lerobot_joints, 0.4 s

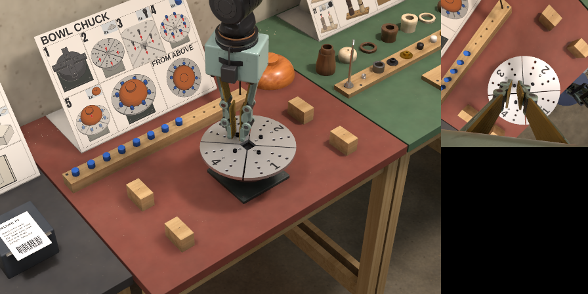R joints -31 37 116 1 27 -102, 614 352 119, 0 1 -100, -74 -67 0, 16. Torso joints 155. Camera -531 977 1192, 67 -34 -65, -47 -88 -3
{"j1.pos": -30.9, "j2.pos": 37.0, "j3.pos": 115.8, "j4.pos": 0.7, "j5.pos": 27.2, "j6.pos": -102.0, "grip.pos": 9, "t1.pos": 155.0}

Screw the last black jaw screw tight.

{"j1.pos": -30.9, "j2.pos": 37.0, "j3.pos": 116.0, "j4.pos": 1.1, "j5.pos": 26.9, "j6.pos": -140.6, "grip.pos": 9, "t1.pos": 155.0}
